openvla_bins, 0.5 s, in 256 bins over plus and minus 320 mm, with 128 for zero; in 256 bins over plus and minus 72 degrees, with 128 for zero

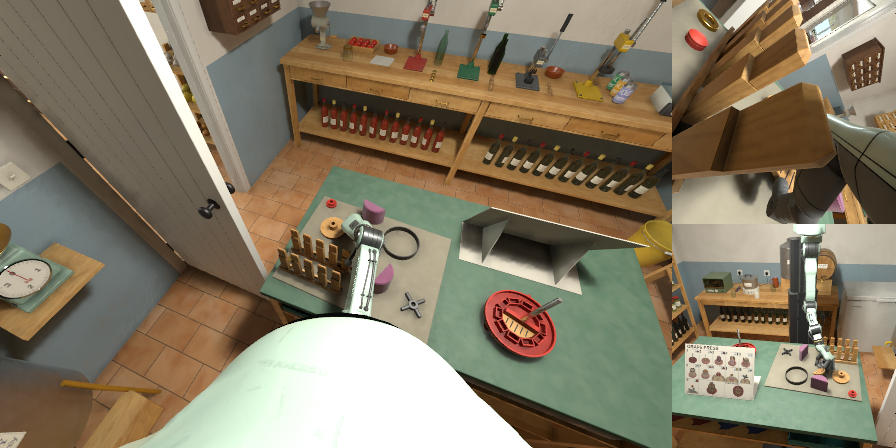R 90 50 1024, 35 32 88, -58 -66 47, 19, tips 22 30 129, 23 81 131, 8 53 77, -13 50 69. Base. Camera 895, 0 -60 -80

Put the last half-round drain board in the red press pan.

135 128 122 128 131 131 7 128 128 128 128 128 128 128 128 128 128 129 128 128 128 128
